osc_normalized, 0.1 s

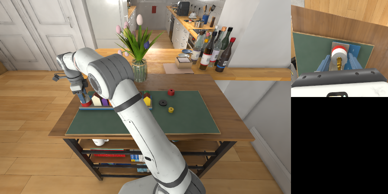R 604 334 78, 0 0 -100, 100 0 0, 59. Base. Head -15 42. Camera 5 128 553, 72 -19 -67, -26 -97 0

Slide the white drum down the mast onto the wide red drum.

[0.000, 0.000, 0.000, 0.000, 0.000, 0.000, -0.13, 0.000, 0.000, 0.000, 0.000, 0.000]
